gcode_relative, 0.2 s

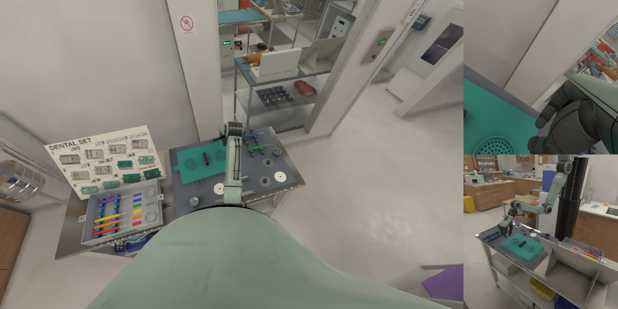R 716 -33 951, 5 2 -100, 99 13 5, 6, tips 19 39 149, 21 75 150, 8 53 90, -13 49 79. Base. Camera 102 -8 1699, 57 -6 -82, -11 -99 0

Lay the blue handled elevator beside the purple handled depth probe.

G91 G1 X20.4 Y-43.1 Z0.3 A-0.1 B0.8 C0.2 S6.2
